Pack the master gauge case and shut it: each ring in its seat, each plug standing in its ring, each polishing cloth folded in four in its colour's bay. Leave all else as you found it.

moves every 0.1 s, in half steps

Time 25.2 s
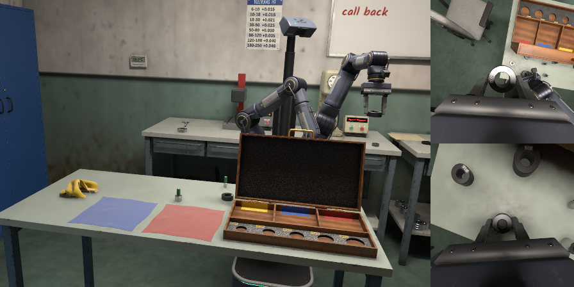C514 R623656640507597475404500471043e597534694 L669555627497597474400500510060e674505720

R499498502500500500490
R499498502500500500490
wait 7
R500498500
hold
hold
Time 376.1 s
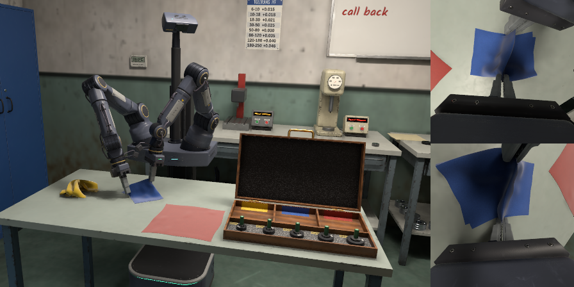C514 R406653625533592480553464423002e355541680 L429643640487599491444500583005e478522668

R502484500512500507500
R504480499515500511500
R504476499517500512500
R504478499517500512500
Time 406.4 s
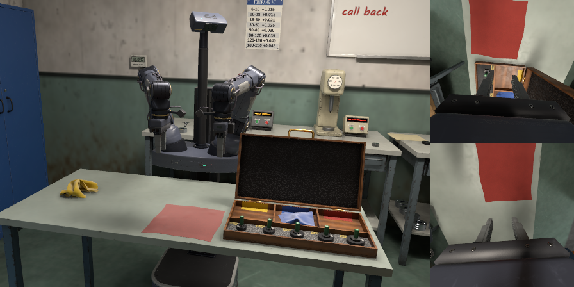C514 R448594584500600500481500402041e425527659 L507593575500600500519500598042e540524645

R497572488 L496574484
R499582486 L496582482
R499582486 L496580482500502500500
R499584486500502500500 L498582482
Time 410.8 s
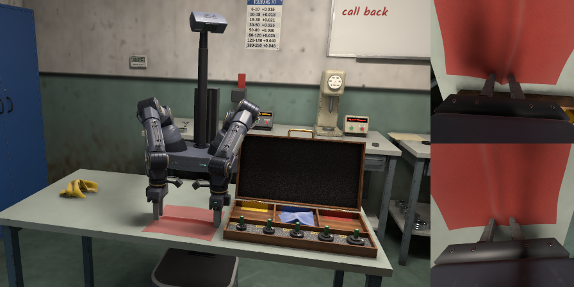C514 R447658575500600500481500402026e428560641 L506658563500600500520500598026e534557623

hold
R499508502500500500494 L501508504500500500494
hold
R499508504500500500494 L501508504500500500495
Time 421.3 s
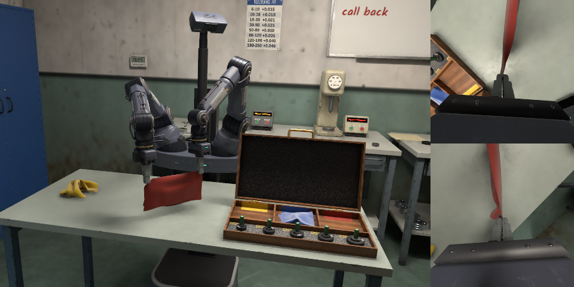C514 R437621573506599492556489418001e413540651 L487621607506599491444511582002e526513656

R499508504 L499508504
R499518506498500499500 L497518507
R497530507496500499500 L496530509498500499500
R496534507495500497500 L494536510495500497500
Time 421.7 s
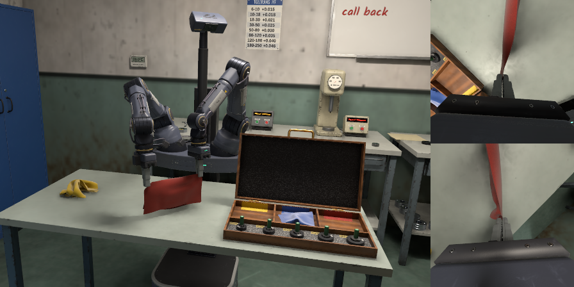C514 R437626574507599490556488418001e412540651 L486626608507599490444512582002e524514655

R493534512495500497500 L491536512493500496500
R490530517493500496500 L489530515493500496500e473508492
R487524522493500496500 L487524522493500496500
R485518524492500494500 L485518524491500496500
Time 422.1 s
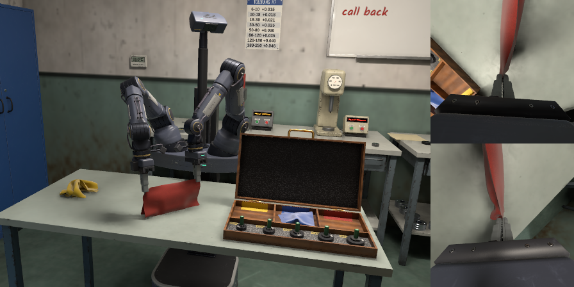C514 R434632577510598486555482419001e407540653 L484632611510598485445518582002e518516654

R486514526490500494500 L484514526490500494500
R484516528490500494500 L484514526490500494500
R486516526492500494500 L485516524492500494500
R485518524492498494500 L485518524492500494500
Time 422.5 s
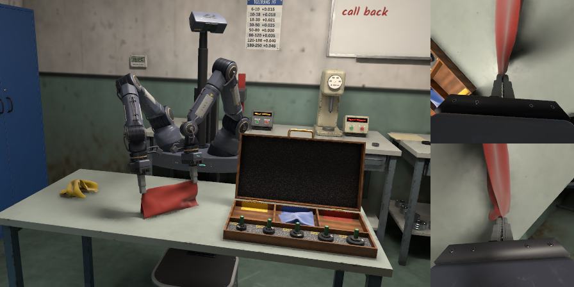C514 R431636582515597479554475420001e401537657 L480636616514597479446525580002e510515656

R485518524490500494500 L487518524490500494500
R486518526490500494500 L487520524490500494500
R486518526490500494500 L487520524490500494500
R485520524490500494500 L487520524490500494500
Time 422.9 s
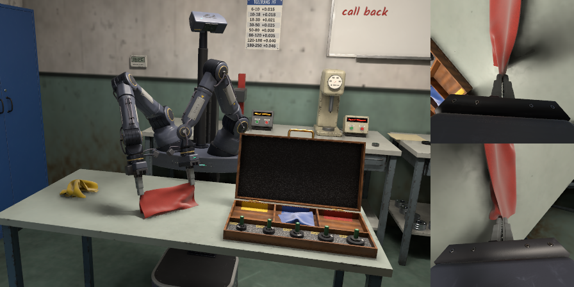C514 R428640587519594473553467422001e396536660 L477640621519594473447533578002e499517660

R485520524490500494500 L488522526490500494500
R485520524492500494500 L487522524490500494500
R487520522492500494500 L487522524490500494500
R487520522491500496500 L485520524493500496500
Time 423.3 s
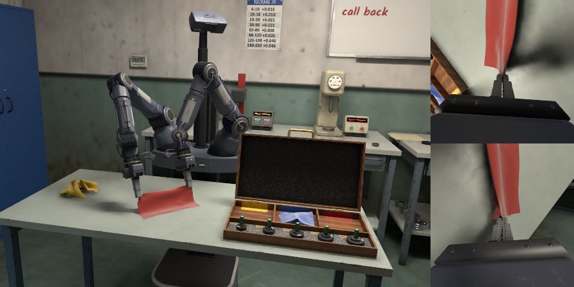C514 R425644591523592468552461424001e390536663 L475644625522592467448539576002e488519665

R487520524491500496500 L488520526492500494500
R487520524490500494500 L487520524490500494500
R487520522490500494500 L487520524490500494500
R487520524490500494500 L489520523490500494500
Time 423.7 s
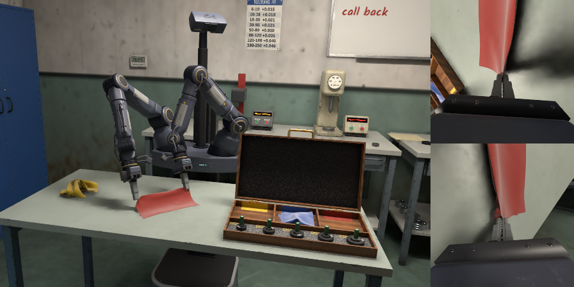C514 R421649596526588461550453427001e385538666 L471649630526588461451547573002e477524672

R489520523492500494500 L489520523490500494500
R489520523492500494500 L487520524493500496500
R489516521493500496500 L487516522495500497500
R491512521 L489514521495500497500
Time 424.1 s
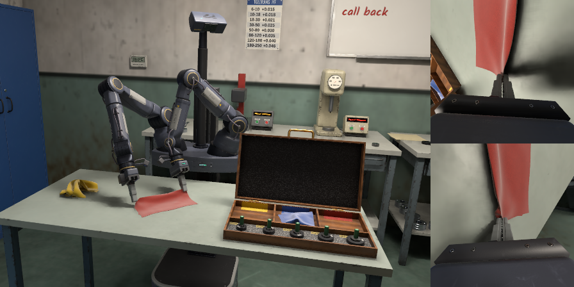C514 R419653600530585457548448429001e379541668 L468653634529585457452552571002e468528678

R492508518498500499500 L490510519
R493506516 L493506516
hold
R501500504
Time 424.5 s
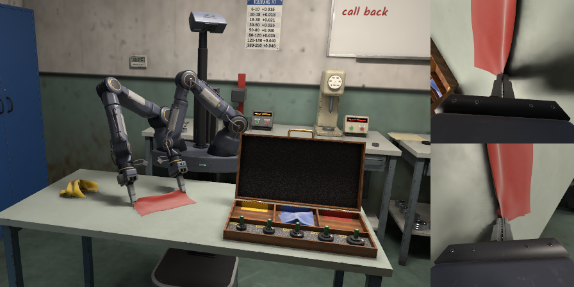C514 R417654602530585456547447430001e376542670 L467655637530585456453553570002e466530681

L502498501
hold
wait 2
R502498500 L502500500
L504500499
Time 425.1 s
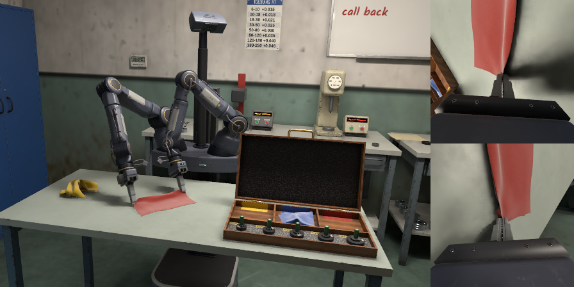C514 R417654602530585456547447430001e376542670 L467655637530585456453553570002e466530681

hold
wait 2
R502498501500500500515 L502498501500500500514
R502498501500500500508 L502498501500500500507
hold
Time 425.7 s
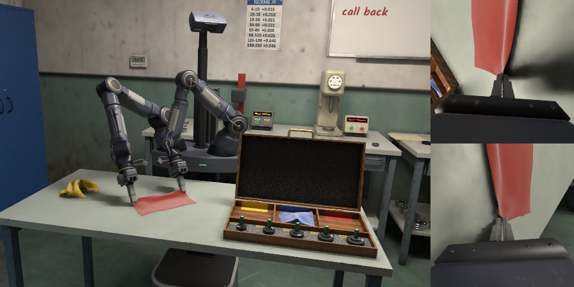C514 R417654602530585457547447430011e376542670 L467654636530585456453553570005e466530681

hold
hold
hold
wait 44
R502498501498500500509 L502500501500500500510
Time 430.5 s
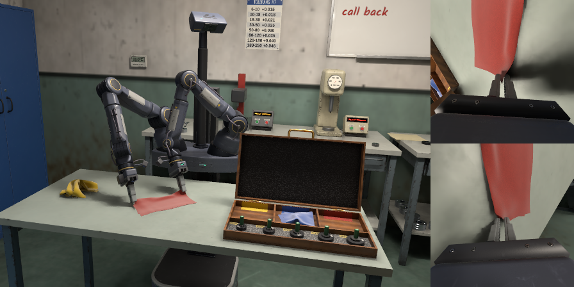C514 R417654602530585456547447430009e376542670 L467654636530585456453553570008e466530681

hold
hold
hold
hold
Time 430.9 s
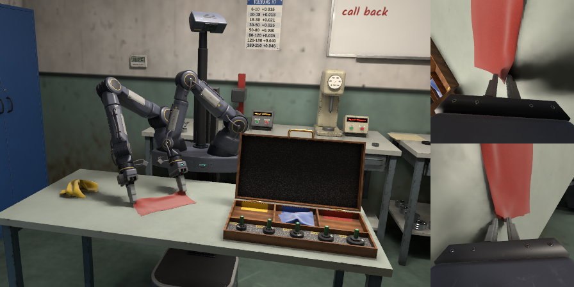C514 R417654602530584456547446430018e376542670 L467655636530585456453553570018e466530680

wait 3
R501498504502500501500 L501498504
R498496509 L497496507500500502500
R495494512502500501500 L493494512
R492492518502500501500 L490492517503500503500
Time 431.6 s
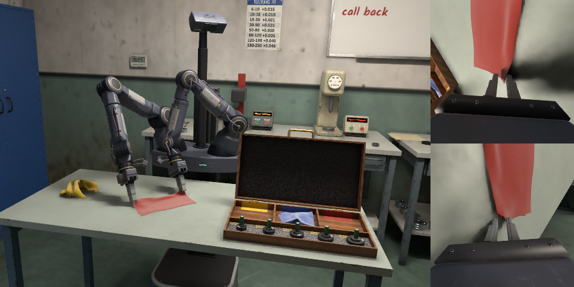C514 R416654603530585457548448429018e376541671 L466654638529585456452553570018e466530681

R492488518505500505503 L490488519507500504503
R495480515510500508500 L493480514510500508500
R502472508515500511511 L497472505515500511510
R507464503520500514500 L500464498519500512500
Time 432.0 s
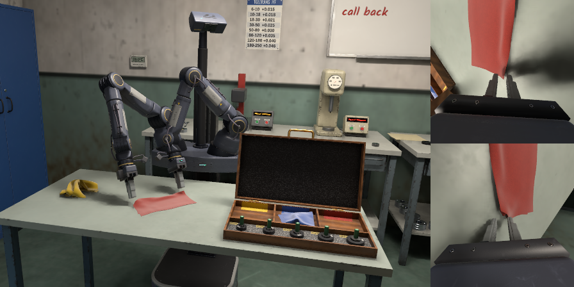C514 R415650606526589463550455426029e380536672 L464650640525589462450545574018e473525677

R510456498522500515507 L502458491524498515518
R513452495525500517500 L504454489525500517500
R511456495522500515504 L504458491522500515504
R508466498517500512500 L503468495517500512500
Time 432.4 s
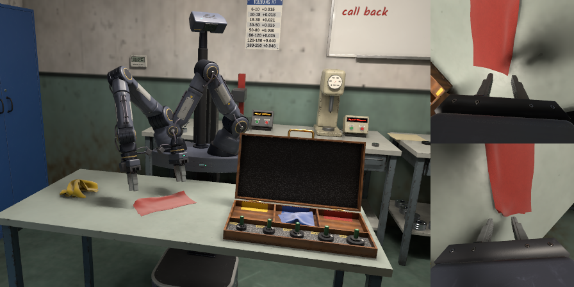C514 R417643605516596476554471421040e390529670 L464643638516596476446529579040e491517666

R502478501512500507500 L501478496512500507500
R502490501 L500490498505500503500
R502496501
hold
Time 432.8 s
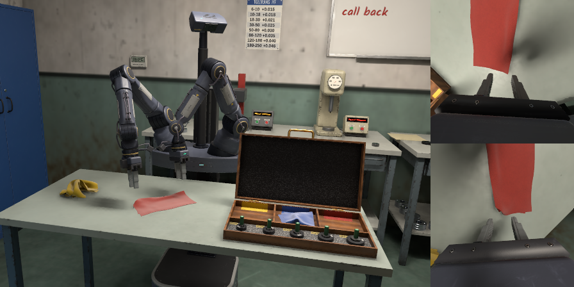C514 R417639605512598483555479419040e392528670 L464639637512598483445521581040e497516663

hold
R508506492502500501500 L508506492502500501500
R514512480505500505500 L516514482505500505500
R521522468508500506500 L524524470508500506500
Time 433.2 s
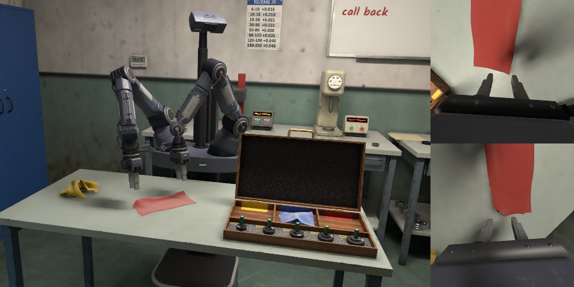C514 R418640603511598485555481419040e393530667 L465640635511598484445519581040e498517660

R527528459510500508500e542536445 L530530460510500508500
R530532454512500509500 L533534455512500509500
R532530453511498510505 L533532455512500509504
R529530456511500510500 L529532458512500509500
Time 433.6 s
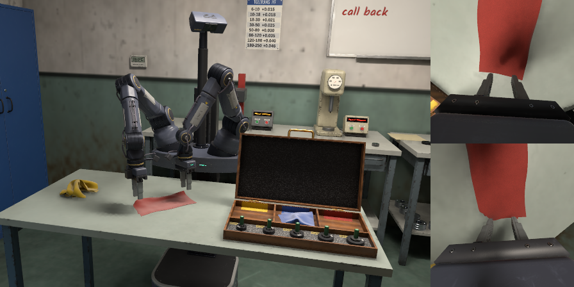C514 R424647594505600493556491418040e402538656 L472647626505600493444509582040e506522649

R529530456511500510500 L528532461512500507500
R524530463508500506500 L523530468508500506500
R516530474505500505500 L518528479505500505497
R507526488503500503497 L511524493
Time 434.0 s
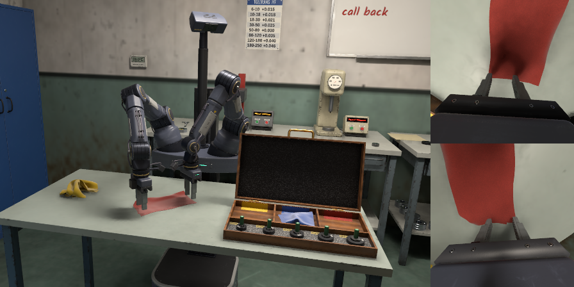C514 R429653586500600499557500418045e410548648 L476654619500600499444501583044e513529640

R501522498 L506522499
R499518502 L502520501
R498514500 L498516500
R500510500
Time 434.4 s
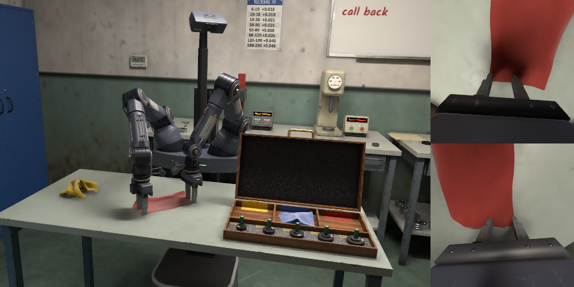C514 R429658585499600500557501418042e411551646 L477658619500600500444500583041e512532638

R498506500 L500508502
hold
hold
R499506502500500498493 L500508502500500500494
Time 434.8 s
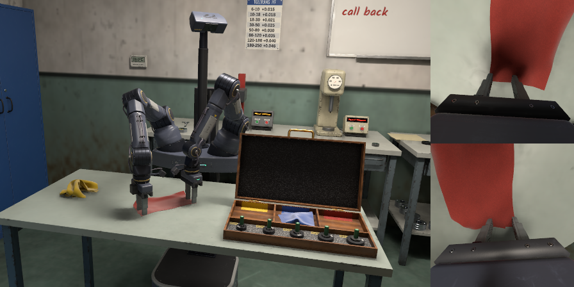C514 R429658585499600500557501418042e411552646 L477658619500600500444500583041e512532638

hold
hold
R500506502498500500504
hold
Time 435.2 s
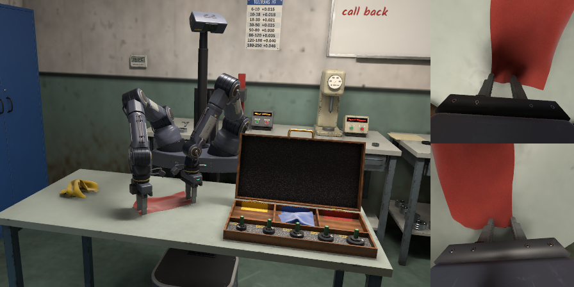C514 R429658586499600500557500418036e411552646 L477658619499600500444500583036e512532638

hold
R500506500500500500495 L500508502500500500494
hold
R500506502500500498494
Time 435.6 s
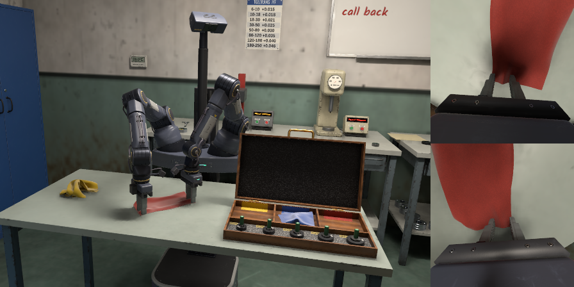C514 R429658585499600500557501418031e411552646 L477658619499600500444500583031e512532638

hold
R500506502498500500494 L502508501500498498494
hold
R500506502500500500494 L503508503500500500494
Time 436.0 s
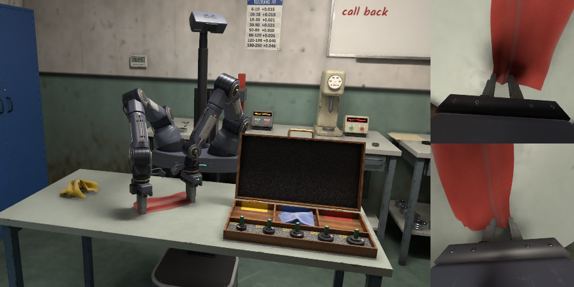C514 R429658585499600500557500418021e411552646 L477658619500600500444500583022e512532638

hold
R500506502500500498493 L502508501500500500493
hold
R501506504498500500495 L503508503500500498494
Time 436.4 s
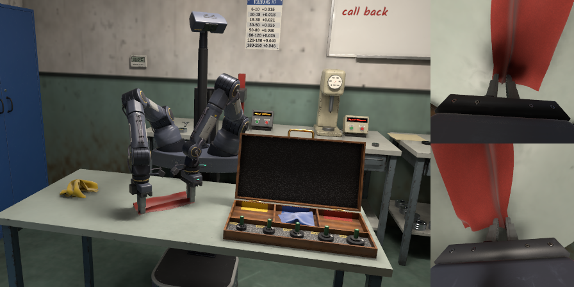C514 R429658585500600500556500417010e410552646 L477658619499600500444500583010e512532638

hold
R502506501500500500497 L503508503500500500497
hold
hold
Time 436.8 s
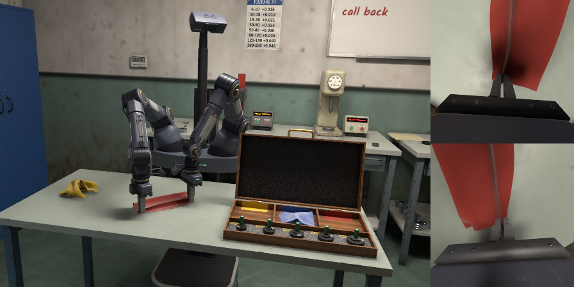C514 R429658585500600500556500417005e411552646 L476658619499600499444500583005e512532638

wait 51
R500504502 L502506501
L502504501
R501500504 L503502503
R501496504 L503498503
R499492504498500500495 L501492506
R497486505 L499486506500500498495
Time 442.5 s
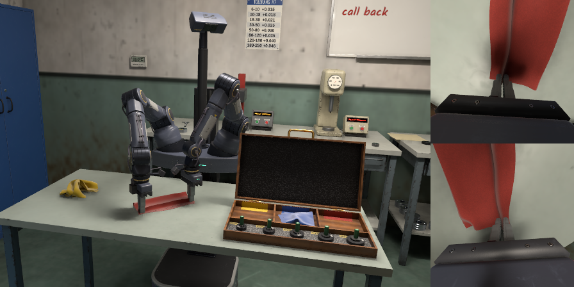C514 R429657586500600500556500417004e410551646 L477657619499600500444500583004e513531639

R497478507500500500500 L498480509
R496474509 L496474509500500500500
R496470511 L496470509
R495470514 L494468510
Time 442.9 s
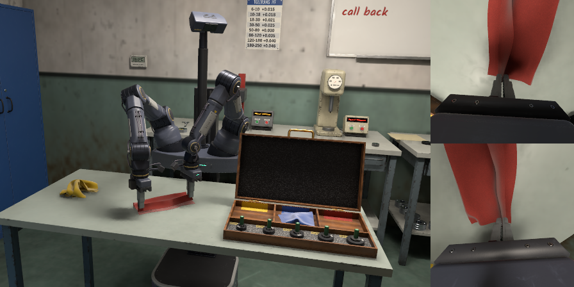C514 R428652587500600500556500417002e409547648 L476652621500600500444500583004e514528641

R493468516 L495468512500502500500
R490464517500502500500 L493466516
R488462519 L492464516500502500500
R488462519500504500500 L490462517500502500500
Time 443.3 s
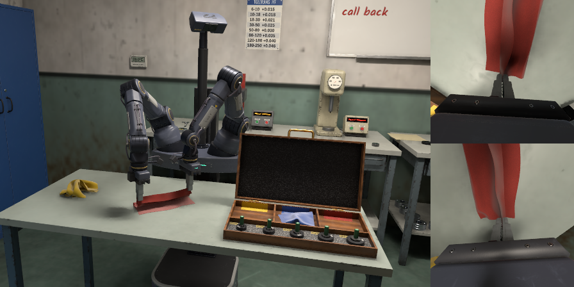C514 R426645590500600500556500417002e407541652 L474645623500600500445500583002e516523645

R489464521 L491464514
R489462521 L491464514500504500500
R488462519500502500500 L489464515
R488464519 L490464517
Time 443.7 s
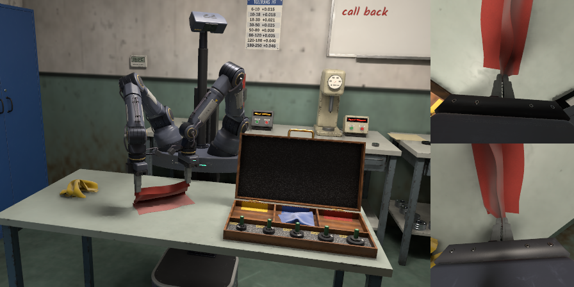C514 R423638594500600500554500416002e405535657 L472638626500600499446500584002e518519649

R488468519498504499500 L492468516498502499500
R489468521497504497500 L493468516497504497500
R487468522495504497500 L492468516495504497500
R487470522495502497500 L491470514495504497500
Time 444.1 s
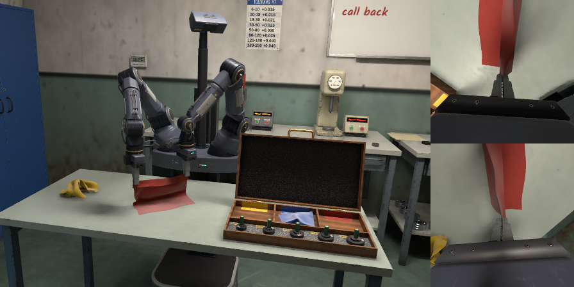C514 R421631598501600497552497415002e402529663 L470631629501600498448503585002e518516654

R489472521495502497500 L491472514495504497500
R490474519495504497500 L493474514495502497500
R492478516 L493476512496502499500
R495482512 L496482509498502499500
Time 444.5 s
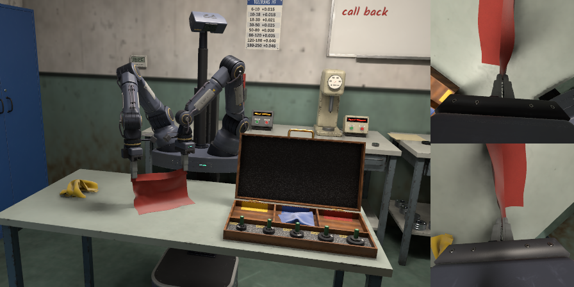C514 R418626601503600494550493414002e399525669 L468626631503600494450507586002e518513658

R497490507 L497490505
hold
hold
L502500501
hold
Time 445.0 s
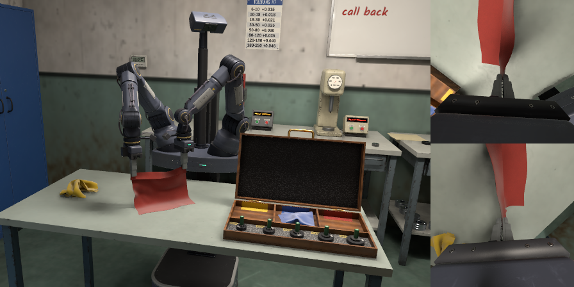C514 R418625602503600494550494414002e399524670 L468625632503600494450507587002e518512659

R501500504498500500500
R499504506498500499500 L499504504498500500500
R498508509498500499500 L494510510498500499500
R493514514495500497500 L492516516495500497500
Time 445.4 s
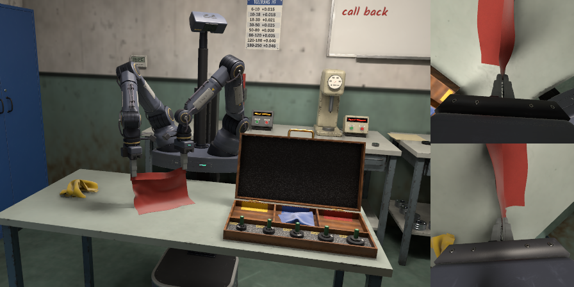C514 R417626603504600493550492414002e399524670 L468626632504600493450508587002e517513659

R490518519495500497500 L491520521495498497500
R489522521493500497500 L489522523493498497500
R490522519493498497500 L491522521493498497500
R490522519495498497500 L491522521495498497500
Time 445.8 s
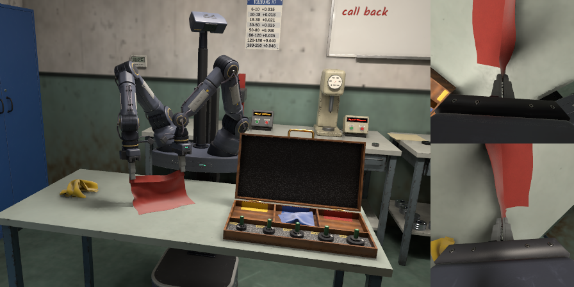C514 R415630606506599489550488414002e396523673 L465630636506599489450512585002e510513660

R490522519495498497500 L491524523495498497500
R490522519493498497500 L489524523495500497500
R492522518493498497500 L489524523493500497500e464510504
R492522518495500495500 L491524521493500497500
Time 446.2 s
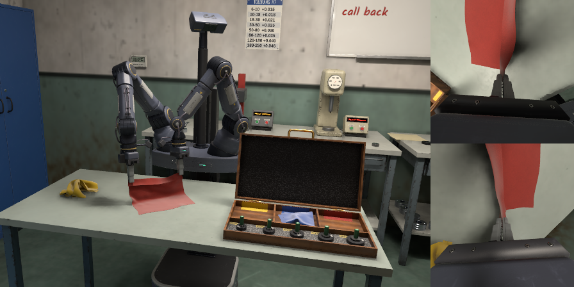C514 R413635610508599485551483416002e393524674 L463635640508599486449517585002e503515661

R494524518495500497500 L492524518495500497500
R493524516495500497500 L492522516495500497500
R493524516495500497500 L493522516495500497500
R492522516495500497500 L494522518495500497500
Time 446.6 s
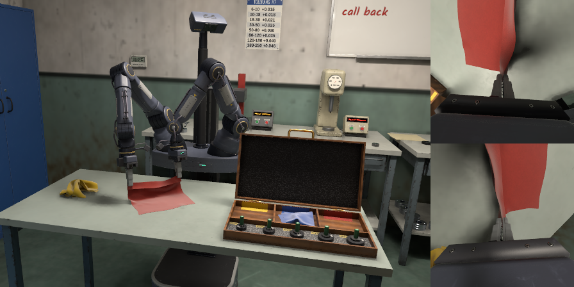C514 R411640613511598482551479416002e390525675 L461640644510598482450521584002e495517663

R492522516495500497500 L493522516495500497500
R495516512495500497500 L495518514496500499500
R498512509 L498512511496500499500
R501504504498500500500 L501506506
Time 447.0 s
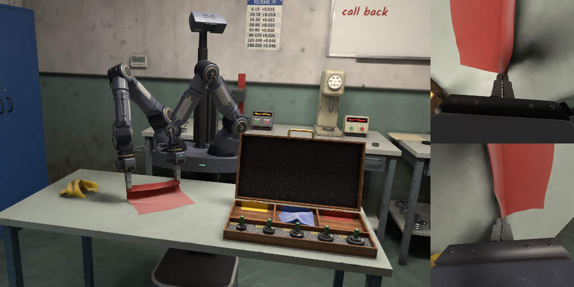C514 R409644615512597479550476417002e388526675 L459644646512597479450524583002e489518666

hold
R502498501
hold
hold
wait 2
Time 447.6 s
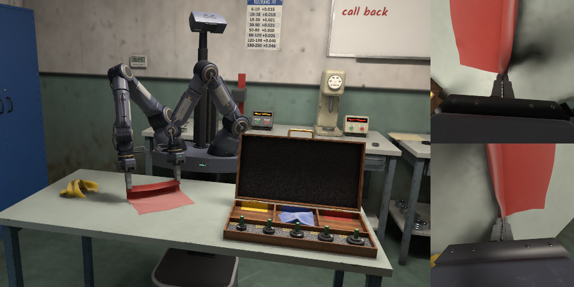C514 R409645615512597479550476417002e388526675 L459645646512597479450525583002e488519666

R505498497 L503498497
R508496490 L508496490
R512494483498500499500 L512494481
R517494477 L515494476498500499500
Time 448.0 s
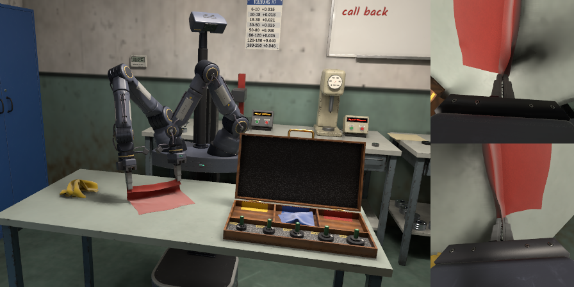C514 R411644613513597479550475417002e389527674 L461644643512597479450525583002e490518665

R519494475498500499500 L516496474
R519494475498500499500 L519496475498500499500
R517494475496500499500 L519496475498500499500
R517496477 L517496477496500499500
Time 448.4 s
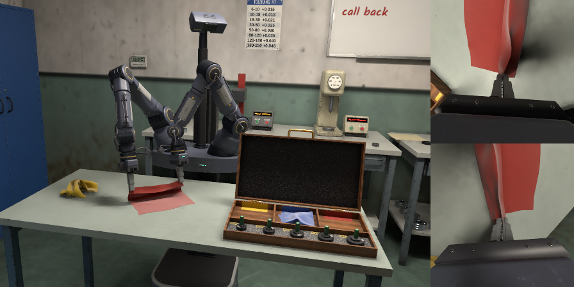C514 R414643607514596477550473418002e390528671 L464644638514596477451527583002e492518663

R515500478498500499500 L515500478
R514504480498500499500 L514504480498500499500
R514508480498500499500 L514510480
R514510480 L512512483498500499500
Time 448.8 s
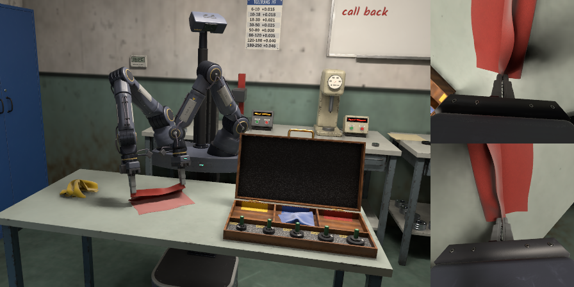C514 R417645603514596476550472418002e391530668 L467645633514596476451528582002e493519661

R514512482498500499500 L514512482
R514512482 L515512484498500499500
R514512482 L515512484
R512512483498500500500 L512512483
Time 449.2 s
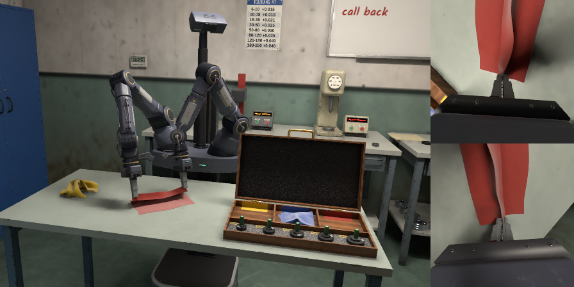C514 R419647599515596475550471418002e393533664 L469647630515596475451530582002e491521660

R512512483 L514512482498500500500
R513510485498500499500 L512512483498500499500
R509508488 L509510488498500499500
R508506492498500499500 L508506490
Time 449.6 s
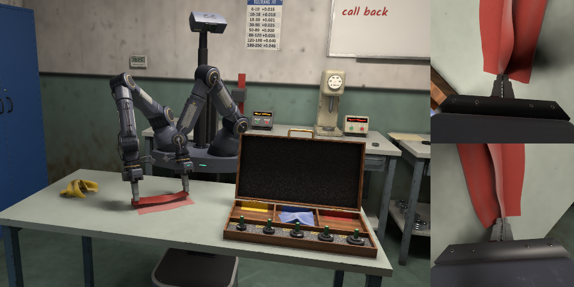C514 R422650595516595474550470419002e394536661 L471650626516595474451531582002e490523658

R505504497 L505502495
hold
hold
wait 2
R502500501 L500502502
